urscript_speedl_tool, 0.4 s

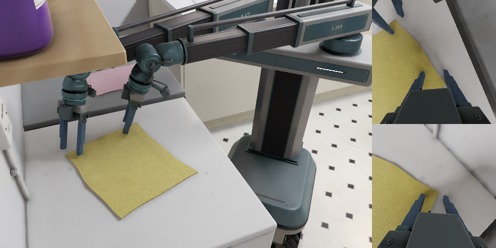R -330 653 741, -15 94 -32, -90 0 43, 48. L -187 653 854, -34 94 -4, -12 -1 99, 48. Camera 675, 0 61 80, 100 0 0

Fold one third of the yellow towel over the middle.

speedl(in_tool([-0.006, -0.001, 0.008, 0.01, 0.01, 0.01]), a=5) # right
rq_move(102) # right
speedl(in_tool([-0.004, -0.001, 0.010, 0.00, 0.00, 0.00]), a=5) # left
rq_move(102) # left
